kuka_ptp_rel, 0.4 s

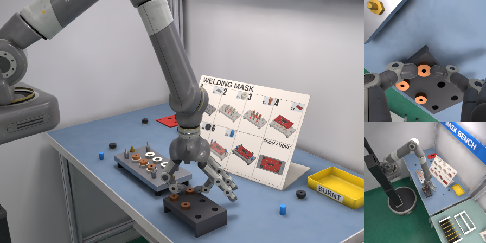R joints 25 49 -22 115 34 29 -37, 399 -331 46, 0 0 -100, 65 -76 0, 19, tips 0 -24 156, 30 118 162, 0 18 158, -30 118 162. Torso joints 892. Base. Camera -346 -1154 685, 62 70 -36, 74 -67 -3

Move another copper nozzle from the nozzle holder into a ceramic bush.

PTP_REL {A1 -2.40, A2 -3.88, A3 -3.01, A4 1.35, A5 -3.35, A6 3.52, A7 1.42}
GRIP(3.9)
SET_thumb({thumb_x 0.0, thumb_y 1.0, thumb_z 0.0})
SET_index({index_x 0.0, index_y -10.1, index_z 6.6})
SET_middle({middle_x 0.0, middle_y -2.1, middle_z 0.3})
SET_ring({ring_x 0.0, ring_y -9.8, ring_z 6.4})
